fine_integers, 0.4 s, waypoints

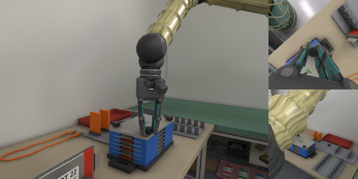R 694 88 951, -1 0 -100, 95 32 -1, 24. Base. Camera 596 612 1130, 27 -96 -13, -96 -27 3
69382,8780,95117,-18347,-25469,96,2403,0,0,0

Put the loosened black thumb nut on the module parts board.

69418,8804,95280,-10045,-29679,86,1943,11,0,-4
